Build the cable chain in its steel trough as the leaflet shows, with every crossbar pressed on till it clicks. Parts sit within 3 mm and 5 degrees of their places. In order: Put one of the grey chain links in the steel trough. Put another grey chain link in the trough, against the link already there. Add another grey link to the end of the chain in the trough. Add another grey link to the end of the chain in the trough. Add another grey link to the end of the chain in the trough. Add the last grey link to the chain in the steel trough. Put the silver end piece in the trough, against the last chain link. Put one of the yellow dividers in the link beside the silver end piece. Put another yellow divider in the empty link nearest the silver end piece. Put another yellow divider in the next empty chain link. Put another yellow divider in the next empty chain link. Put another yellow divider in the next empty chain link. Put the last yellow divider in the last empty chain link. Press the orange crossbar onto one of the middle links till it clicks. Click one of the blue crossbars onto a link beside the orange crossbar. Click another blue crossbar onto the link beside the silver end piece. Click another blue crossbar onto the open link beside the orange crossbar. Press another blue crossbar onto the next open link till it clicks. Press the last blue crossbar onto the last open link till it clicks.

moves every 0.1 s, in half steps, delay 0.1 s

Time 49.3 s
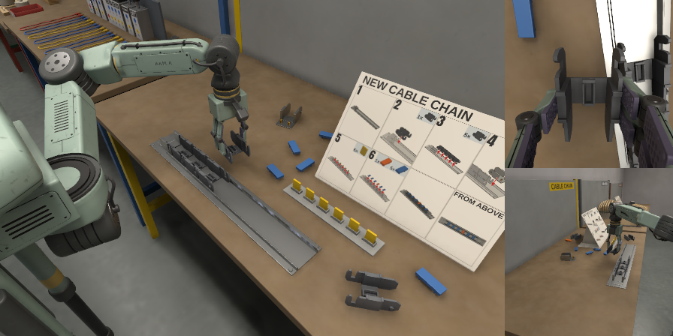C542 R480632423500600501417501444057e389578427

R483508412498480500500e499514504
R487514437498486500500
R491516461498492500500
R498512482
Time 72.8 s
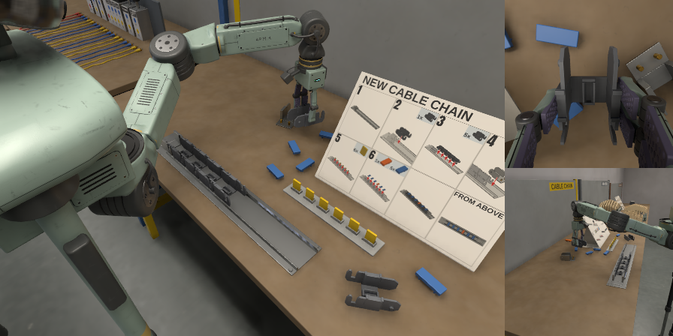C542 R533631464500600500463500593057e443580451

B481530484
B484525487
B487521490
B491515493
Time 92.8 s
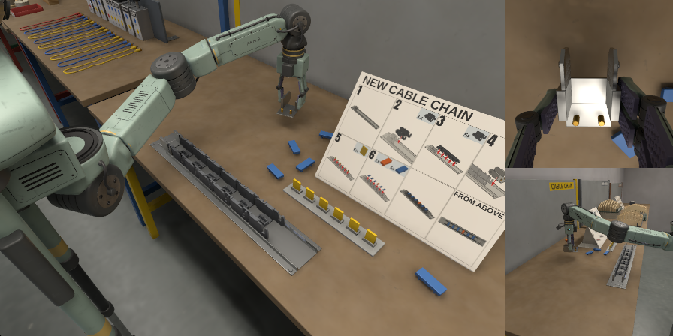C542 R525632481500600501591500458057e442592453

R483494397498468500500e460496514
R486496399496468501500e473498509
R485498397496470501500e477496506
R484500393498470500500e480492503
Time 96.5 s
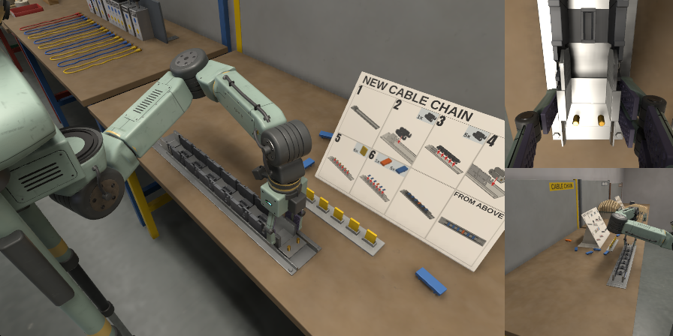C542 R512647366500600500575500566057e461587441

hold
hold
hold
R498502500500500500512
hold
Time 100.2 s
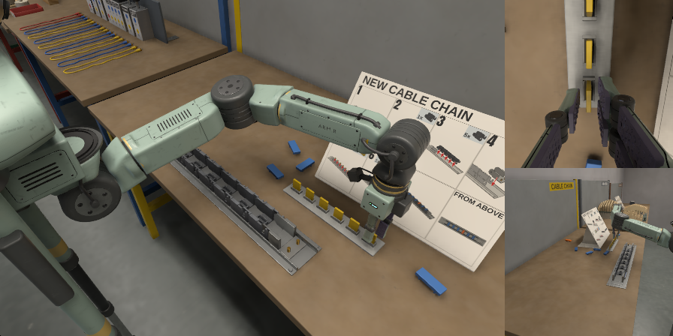C542 R561646363500600500574500567018e487592414

R500500500
hold
hold
hold
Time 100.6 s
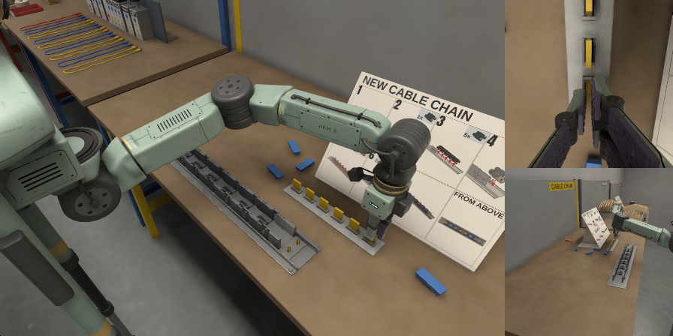C542 R561646363500600500574500567004e487592414

R500498500
R500486500
R500470500
R500456500
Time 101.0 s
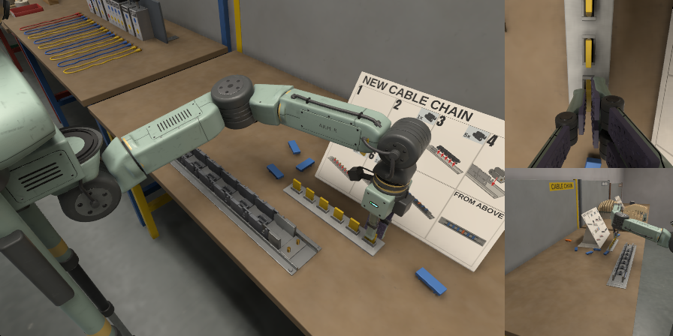C542 R561643363500600500574500567004e487591414

R494446501
R477450506e482468511
R454462513
R429476519
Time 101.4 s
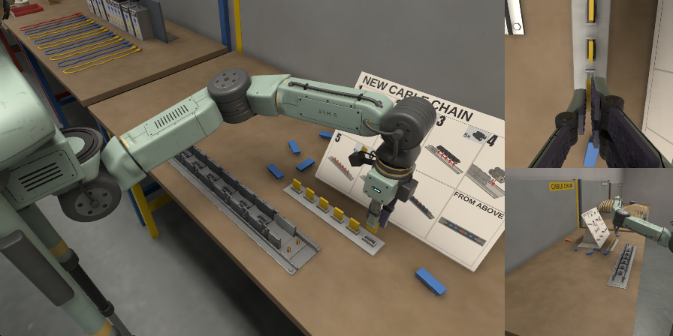C542 R558633364500600500574500567004e483585416

R411488524
R405498525e442488566
R401500526e437486563
R400500528e433492562
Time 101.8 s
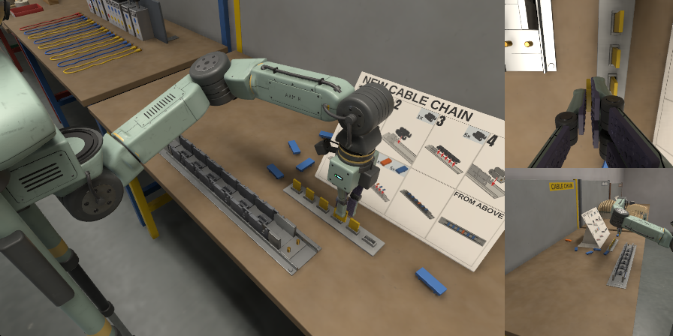C542 R538631369501600500574499567004e470582431

R401500526e433496555
R403502526e432498550
R403502526e431500546
R409504524
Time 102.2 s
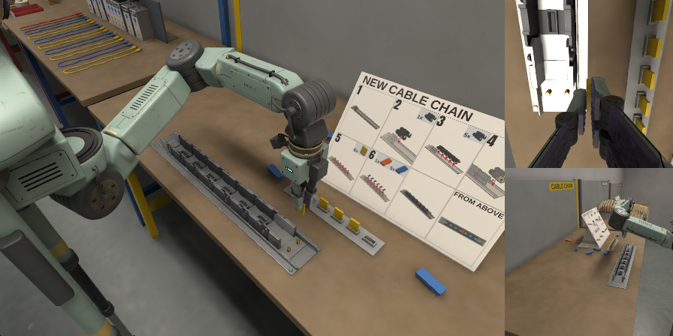C542 R517631375501600500574499567004e454581443

R419508522
R442514516
R465516510
R484512504
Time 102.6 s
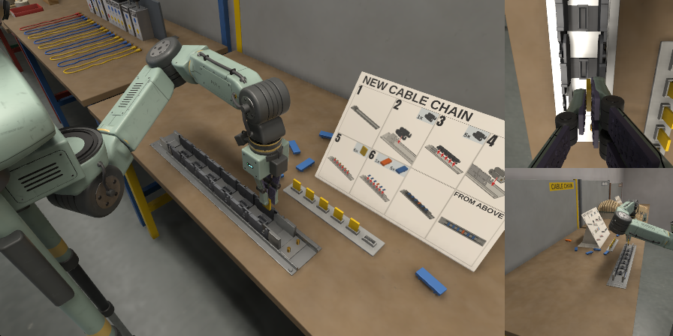C542 R501633379500600500574500567004e444584449

hold
hold
hold
R500514500
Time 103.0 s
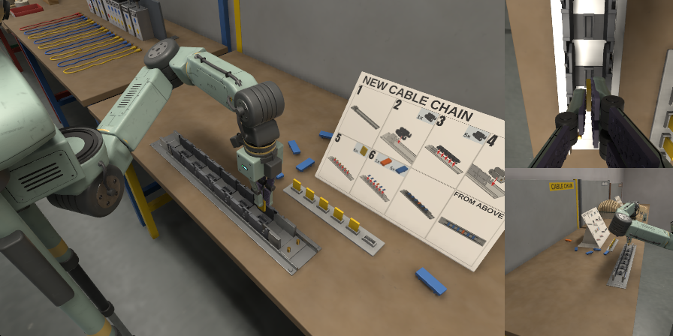C542 R500634379500600500574500567004e444584449

R502528500e500506502
R502536500
R500536500
R500528500500502498500
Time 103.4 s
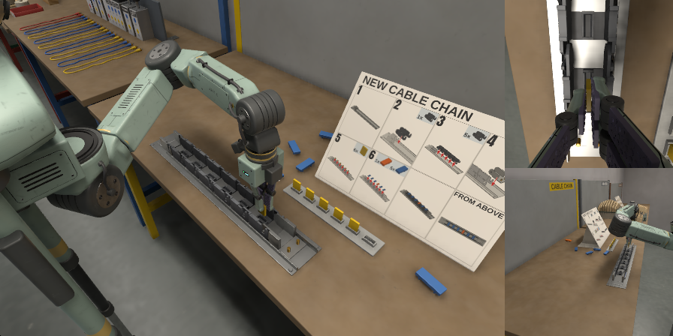C542 R500640379499600500574500567004e445586450

R500520500
R500516500500500500500
R500514500
R500508500
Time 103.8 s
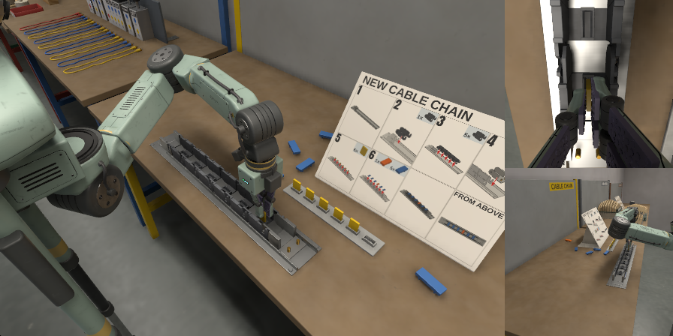C542 R500645379500600500575500566004e445589450

hold
hold
R500502500500500500510
R500502500500500500505
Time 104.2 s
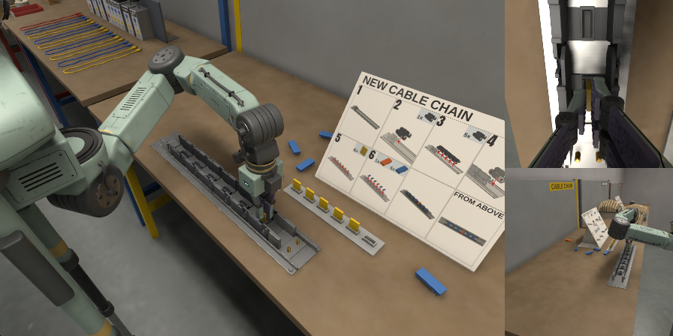C542 R500645379500600500575500566006e445589450

hold
hold
R500492500
R500478500
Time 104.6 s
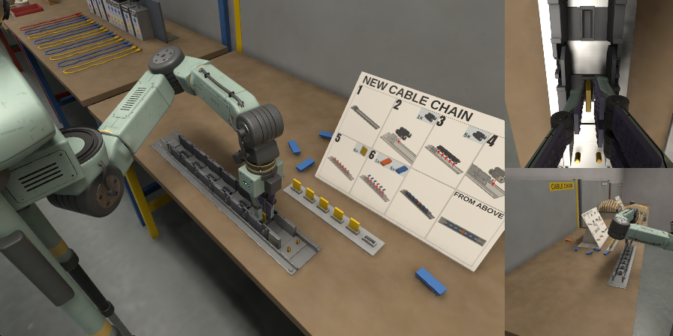C542 R500645379500600500575500566011e445589450

R512468499
R534466496e522478482
R559472490
R583482486
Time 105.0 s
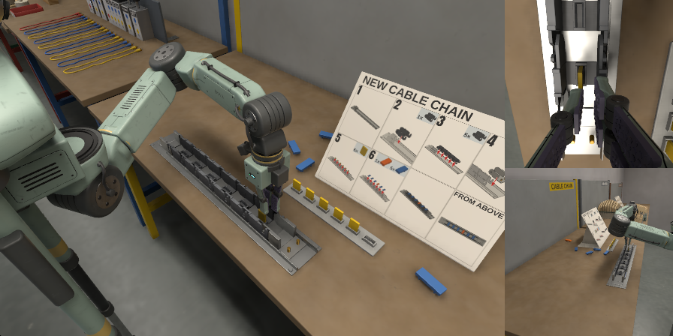C542 R508638378500600500575500566011e450585447

R596494487500500500519
R601498486e569498454
R601500486e566498451
R605500485e567504447
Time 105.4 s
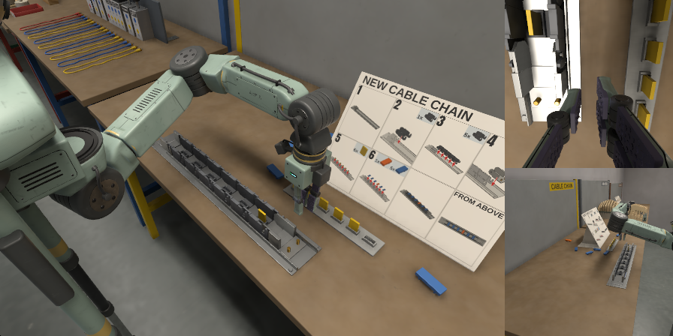C542 R530637375499600500575501566023e465585437

R599502484e561508446
R593502486e557508445
R576504490
R554506493
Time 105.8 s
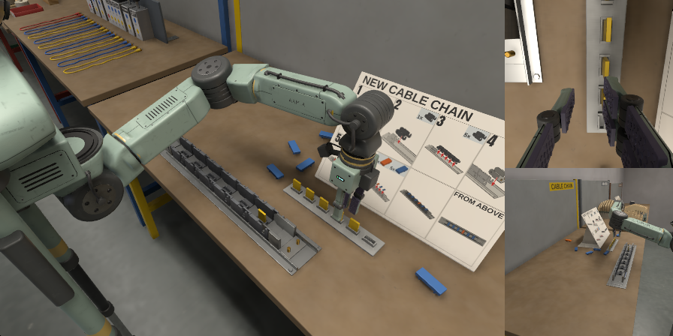C542 R550637372499600500575501566030e478587425

R532506496
R512502499
hold
R500500500
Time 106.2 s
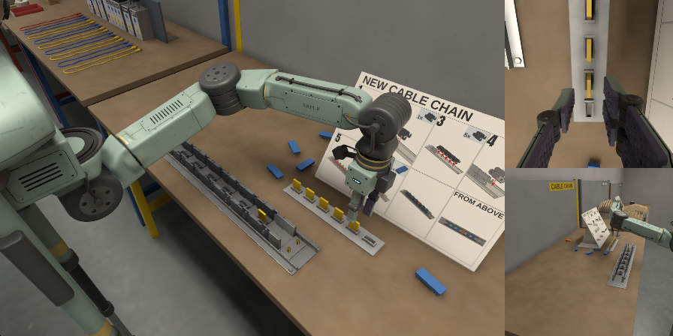C542 R554638372500600500575500566030e480588423

hold
R500510500500500500489
R500526500
R502536500
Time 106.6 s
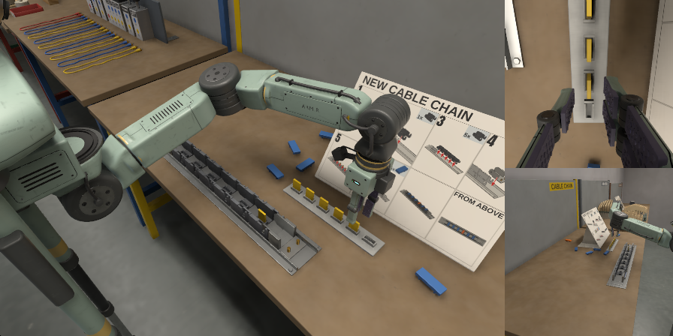C542 R554640371500600500575500566027e480589423

R500534500
R500524500e499502502
R500510500e498496500
hold
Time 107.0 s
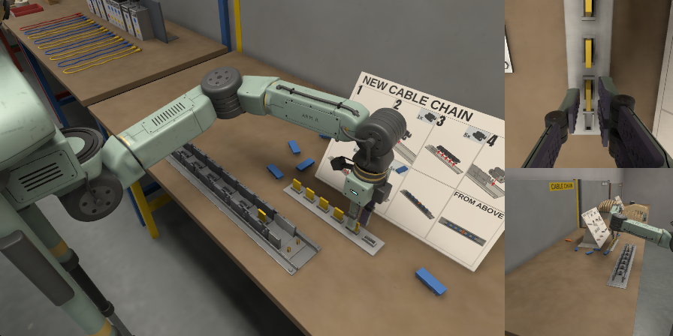C542 R554646371500600500575500566019e481591424

R500500500500498500481
hold
hold
hold
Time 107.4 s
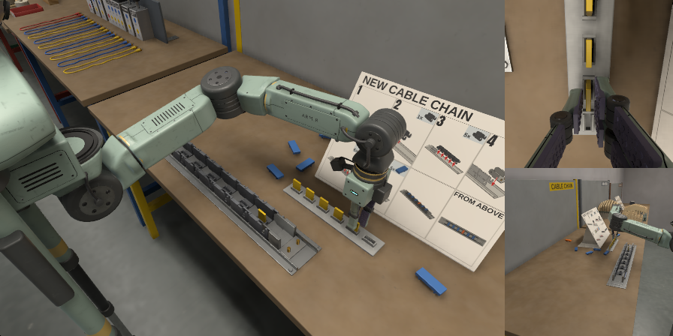C542 R554646371500600500574500567005e481591424

hold
hold
R500498500
R500484500
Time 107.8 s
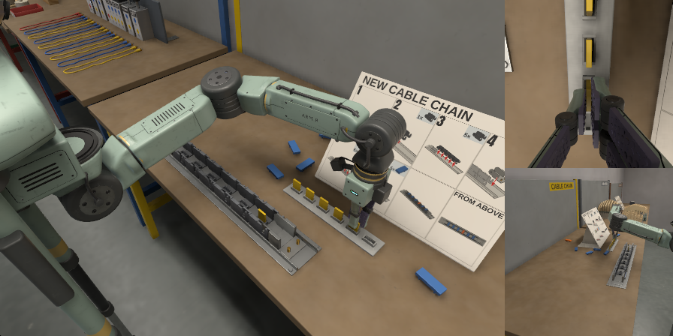C542 R554645371500600500574500567004e481591424

R498468500
R498454499
R494446501
R471450509
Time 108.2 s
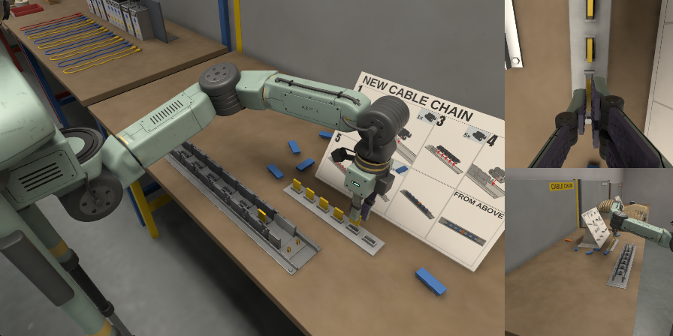C542 R553636371500600500574500567004e480587423

R443462520e459472537
R420480526e441478555
R406492529e433488562
R399500533500502502500e426494561
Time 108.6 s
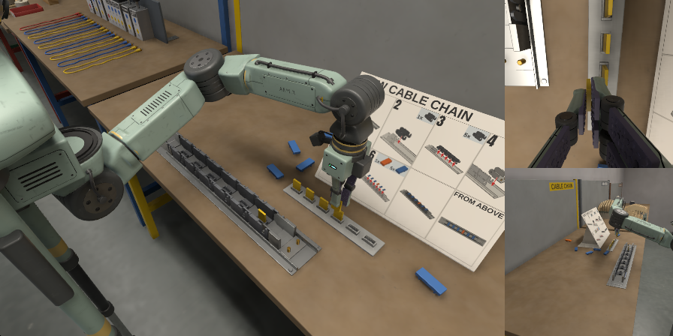C542 R537631377501600500574499567004e468583434

R399500533e423498558
R399500533e421500554
R397502533e419502548
R396502531e414506546
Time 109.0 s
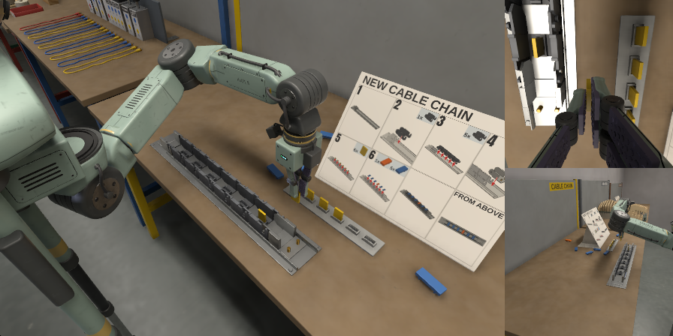C542 R514630384501600501575499566004e450582446

R396502531e411506540
R402504530
R414508527
R439516521
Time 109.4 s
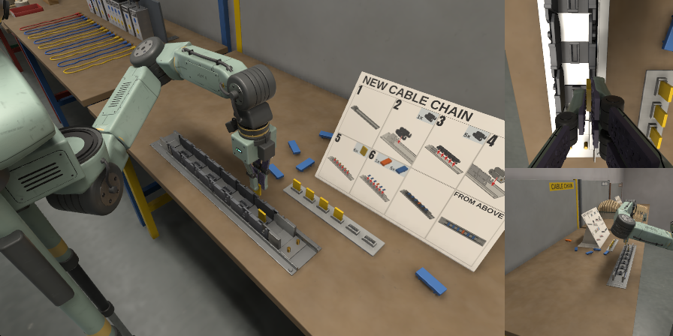C542 R493631390501600500575499566004e431585454

R464520513
R483514504
hold
hold
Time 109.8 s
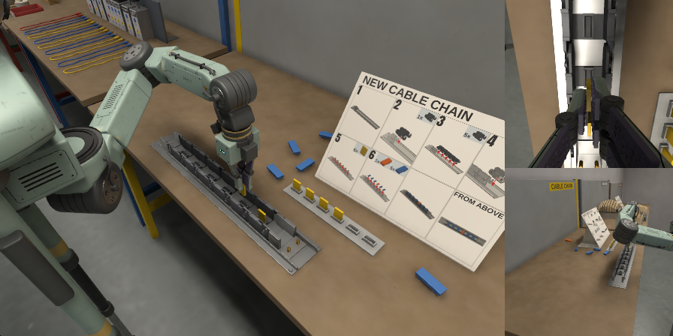C542 R488634392500600500575500566004e426587456

hold
R500514502
R500528502
R500534500e497508503
R502534500
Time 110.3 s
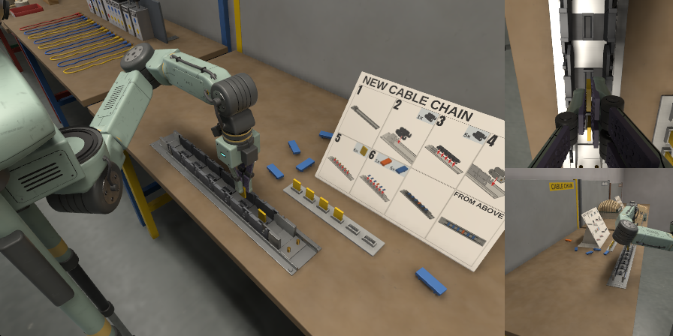C542 R488638392500600500575500566004e426589456

R502528500
R500522500
R500516500
R500514500
